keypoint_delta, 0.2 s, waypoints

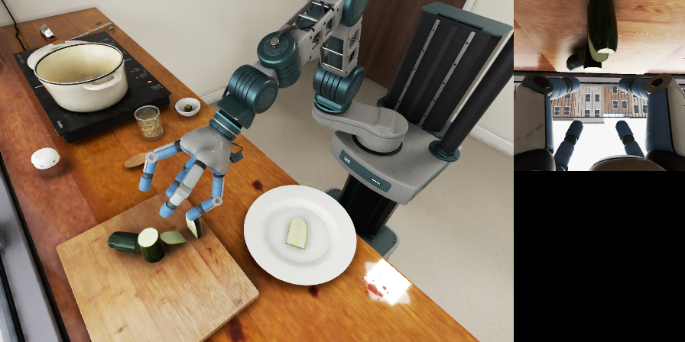R -147 468 338, -59 60 -54, 17 -56 -81, 83, tips 0 -51 157, 51 0 157, 0 51 158, -51 0 158. Camera 646, 3 75 66, 100 -4 0

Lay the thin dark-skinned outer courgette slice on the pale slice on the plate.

R493517494501498496500503504i500500500m500500500r500500500
